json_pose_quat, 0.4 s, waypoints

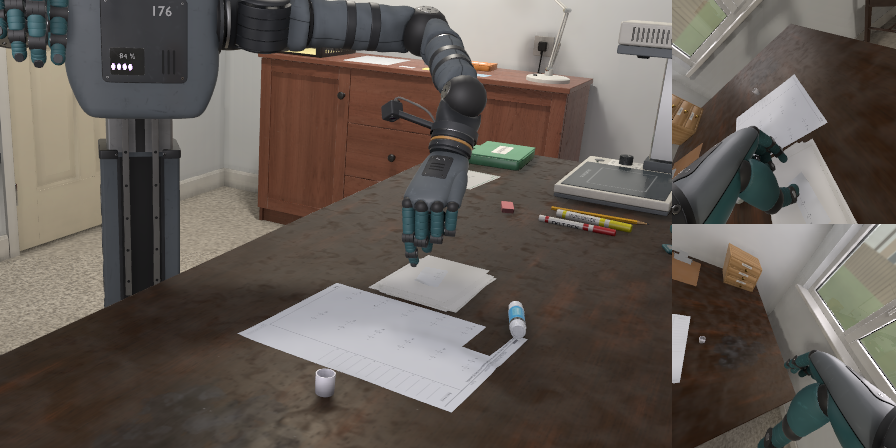R 486 -111 330, 0 0 -100, 100 0 0, 96, tips 15 -12 123, 21 106 124, 4 106 125, -13 107 122, -28 104 102. L 384 354 54, -5 7 -100, -73 68 8, 21, tips 15 -22 125, 15 -71 126, 6 -44 74, -10 -40 66, -22 -39 59. Camera 1354 -75 420, -91 28 -30, 28 96 6
{"right": {"position": [0.486, -0.111, 0.330], "rotation": [0.000, -0.707, -0.707, 0.001], "gripper": 0.096, "thumb": [0.015, -0.012, 0.123], "index": [0.021, 0.106, 0.124], "middle": [0.004, 0.106, 0.125], "ring": [-0.013, 0.107, 0.122], "little": [-0.028, 0.104, 0.102]}, "left": {"position": [0.384, 0.354, 0.054], "rotation": [0.011, 0.400, -0.916, -0.042], "gripper": 0.021, "thumb": [0.015, -0.022, 0.125], "index": [0.015, -0.071, 0.126], "middle": [0.006, -0.044, 0.074], "ring": [-0.010, -0.040, 0.066], "little": [-0.022, -0.039, 0.059]}}

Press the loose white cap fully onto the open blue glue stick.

{"right": {"rotation": [0.000, -0.707, -0.707, 0.000]}, "left": {"position": [0.389, 0.350, 0.070], "rotation": [-0.004, 0.473, -0.881, -0.004], "index": [0.015, -0.072, 0.126], "little": [-0.021, -0.039, 0.059]}}
